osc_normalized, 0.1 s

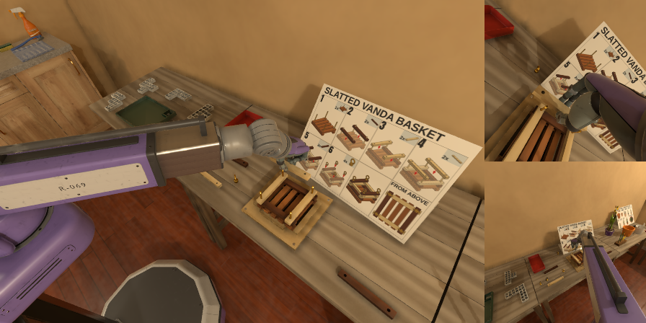R 583 -401 915, 0 -1 -100, 99 -16 0, 16, tips 15 32 122, 23 63 123, 7 62 123, -8 31 74, -18 32 66. Base. Camera 129 -619 1485, 51 45 -73, 53 -83 -14

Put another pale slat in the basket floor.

[-0.009, -0.055, -0.013, 0.000, 0.000, 0.000, 0.74, 0.000, 0.000, 0.000, 0.000, 0.000, 0.000, 0.000, 0.000, 0.000, 0.000, 0.000, 0.000, 0.000, 0.000, 0.000, 0.000, 0.000, 0.000]
